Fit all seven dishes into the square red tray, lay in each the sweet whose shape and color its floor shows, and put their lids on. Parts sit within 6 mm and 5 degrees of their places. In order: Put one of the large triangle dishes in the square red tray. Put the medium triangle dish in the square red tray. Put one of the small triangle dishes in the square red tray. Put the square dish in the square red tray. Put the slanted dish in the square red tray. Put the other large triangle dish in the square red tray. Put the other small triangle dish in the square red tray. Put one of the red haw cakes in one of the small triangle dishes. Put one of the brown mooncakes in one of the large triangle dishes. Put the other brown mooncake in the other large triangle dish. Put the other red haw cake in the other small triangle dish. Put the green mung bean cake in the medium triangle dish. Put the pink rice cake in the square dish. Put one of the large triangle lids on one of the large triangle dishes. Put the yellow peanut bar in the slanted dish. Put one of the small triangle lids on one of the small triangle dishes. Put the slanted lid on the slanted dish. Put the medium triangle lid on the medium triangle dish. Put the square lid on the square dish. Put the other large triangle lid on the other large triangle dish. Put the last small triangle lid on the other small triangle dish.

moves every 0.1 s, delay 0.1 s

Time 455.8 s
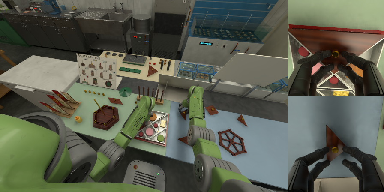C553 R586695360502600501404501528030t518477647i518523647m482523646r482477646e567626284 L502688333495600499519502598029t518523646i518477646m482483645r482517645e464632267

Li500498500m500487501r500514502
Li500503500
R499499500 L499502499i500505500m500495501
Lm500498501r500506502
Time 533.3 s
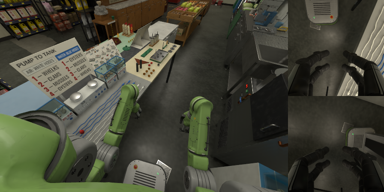C552 R569665315499600502477502403030t518477647i518523647m482523646r482477646e564632251 L484667336501600500404501529030t519523647i518477647m482477646r482523646e469626271

B551456548
B551457550
B553456552
B555454554
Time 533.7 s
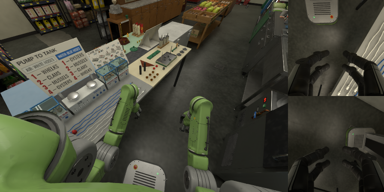C552 R568665314499600502477502403030t518477647i518523647m482523646r482477646e562632250 L482667336501600500404501529030t519523647i518477647m482477646r482523646e466626270

B557452555
B559451555
B560450556
B560450557
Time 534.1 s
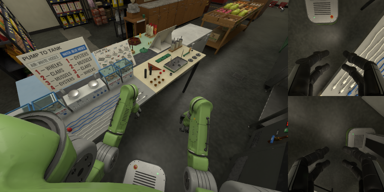C553 R563666311498600502477501403030t518477647i518523647m482523646r482477646e554632244 L478667333500600499404500529030t519523647i518477647m482477646r482523646e458626263

B560451558
B560451558
B562447557
B562447557
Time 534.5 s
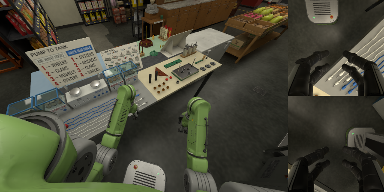C553 R561666310498600502477502403030t518477647i518523647m482523646r482477646e553632242 L475667332501600499404501529030t519523647i518477647m482477646r482523646e457626261

B560449557
B559452557
B558453556
B558452556
